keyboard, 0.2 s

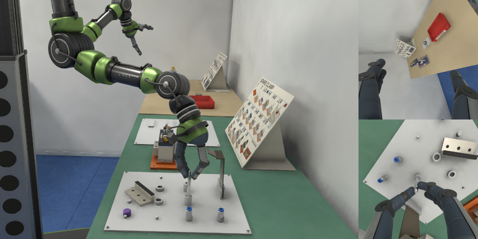R 44 382 805, 0 100 0, -76 0 65, 9, tips 0 -13 146, 12 7 146, -12 19 146. L -182 93 1803, 55 50 67, -32 87 -38, 126, tips 0 75 145, 12 -74 147, -12 -74 147. Base. Camera 1282, 1 28 96, 100 -4 0

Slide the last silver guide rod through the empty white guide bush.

R> x9 thumb 0 1 -1 index 0 -2 -1
